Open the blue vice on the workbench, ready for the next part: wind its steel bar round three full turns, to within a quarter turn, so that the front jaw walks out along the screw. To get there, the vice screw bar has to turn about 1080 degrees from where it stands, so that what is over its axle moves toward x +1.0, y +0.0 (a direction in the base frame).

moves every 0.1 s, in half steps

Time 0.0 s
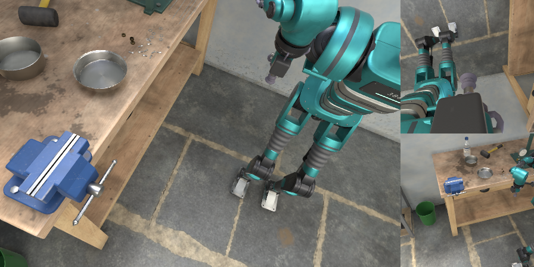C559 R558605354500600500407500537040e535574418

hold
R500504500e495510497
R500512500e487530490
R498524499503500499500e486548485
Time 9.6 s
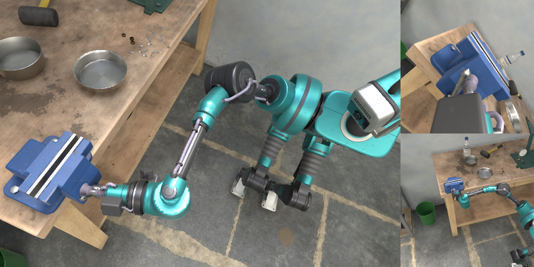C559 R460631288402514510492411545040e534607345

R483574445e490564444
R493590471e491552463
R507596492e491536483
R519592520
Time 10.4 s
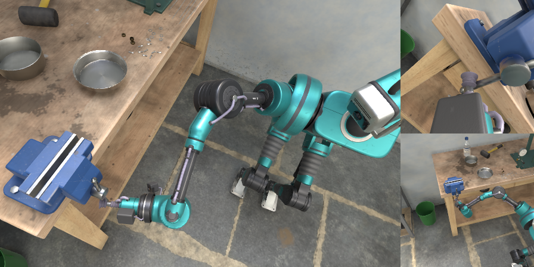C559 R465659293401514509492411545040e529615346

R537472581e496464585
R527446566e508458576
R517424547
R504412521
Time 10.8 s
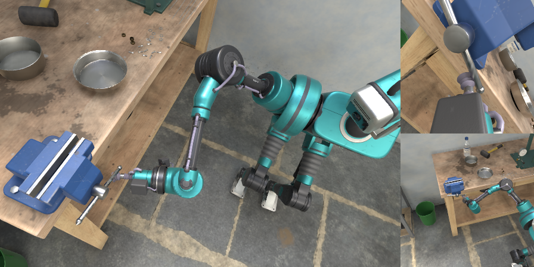C559 R471648307401514509491411545040e529607363

R494410494e515474518
R483418465e509488489
R474432444e508494458
R469458425e510502430
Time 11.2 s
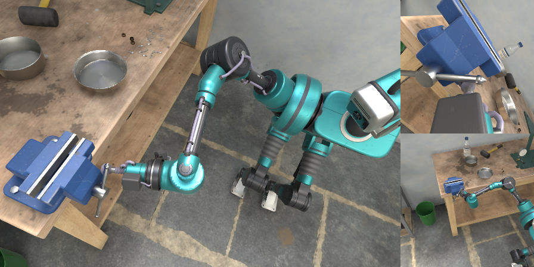C559 R467631301402514510492411545040e531603361

R468484415e511516412
R469520416e508534408
R473544422e505546413
R483570440e497556436
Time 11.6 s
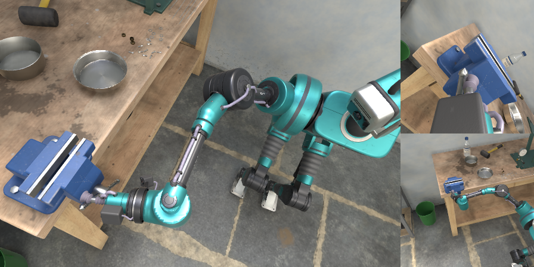C559 R461632286402514510492411545040e533610342

R492586461e492556457
R501596489e489542478
R514596512e486526504
R526586540
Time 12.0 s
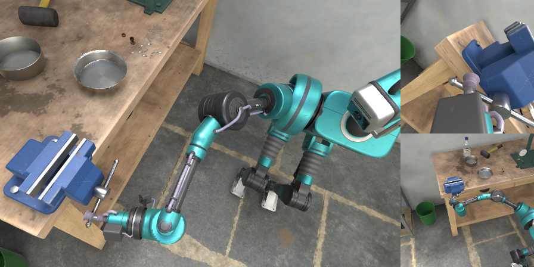C559 R461650281401513510492411545040e531618337

R533570560
R536536578
R540510584
R537478581
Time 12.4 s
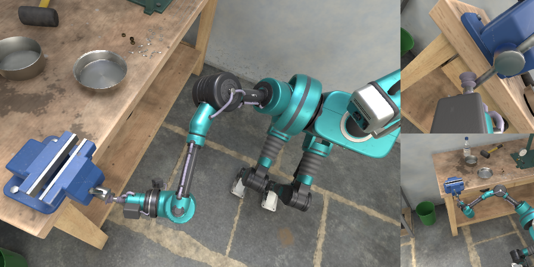C559 R468658296401514509491411545040e528614350

R530456570
R519446548
R511450525
R503470511
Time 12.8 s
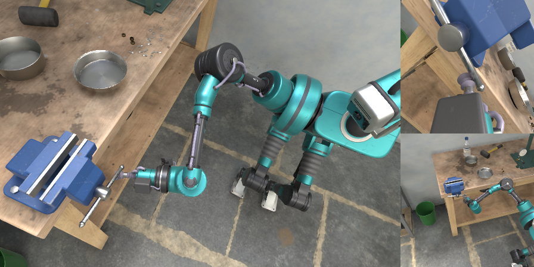C559 R473648307401514509491411545040e528607363

hold
R500500500
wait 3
R501500498
R502498497
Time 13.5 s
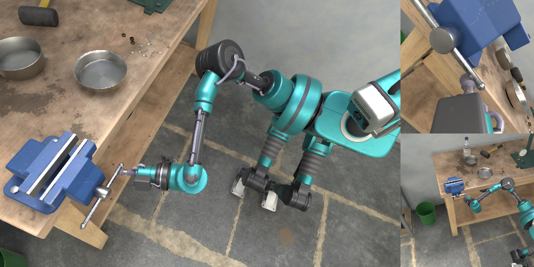C559 R472647307401514510492411545040e529607364

hold
hold
hold
R503516495
R508528491498500499500
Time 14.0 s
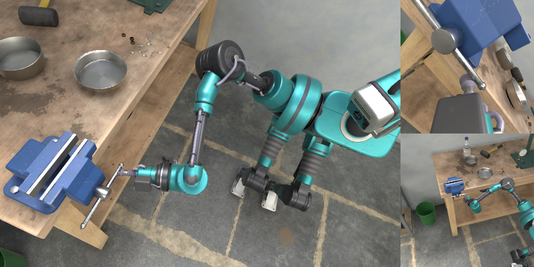C559 R473648307401514509492411545040e529607363

R526526487
R547512485
R558486487e510486490
R559464490e513478501
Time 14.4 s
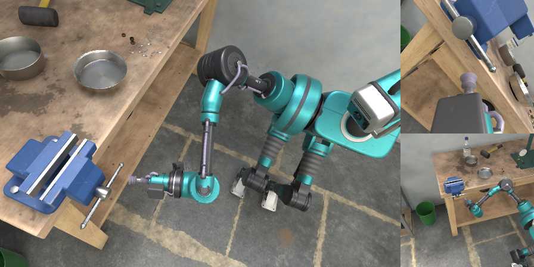C559 R482650304401514509491412546040e530606359

R558452491e520470502
R555454492e521472500
R532474495
R510492499
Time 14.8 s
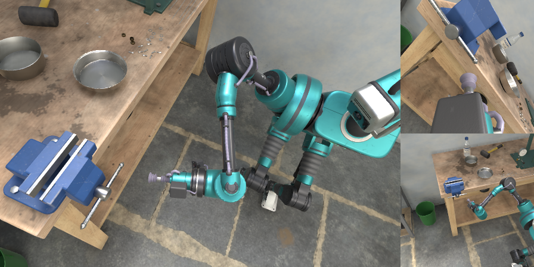C559 R493641302401515509491412546040e533601360

hold
hold
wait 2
R497500501
hold
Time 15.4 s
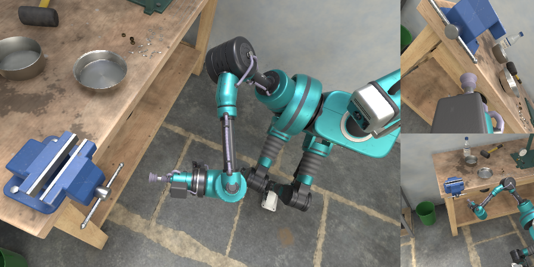C559 R493641302402515509491411546040e534601360

hold
hold
hold
hold
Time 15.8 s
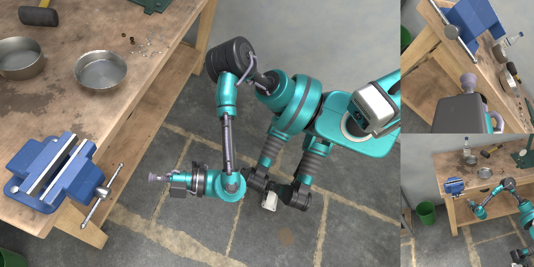C559 R492641302402515509491411546040e534601360

hold
hold
hold
hold
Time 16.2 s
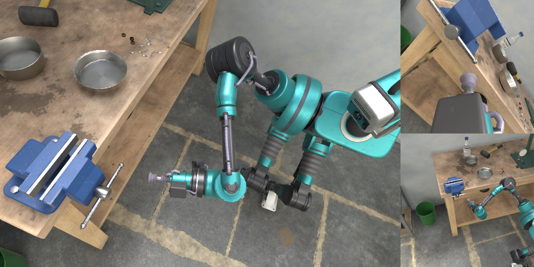C559 R492641302402515509491411546040e534601360

done
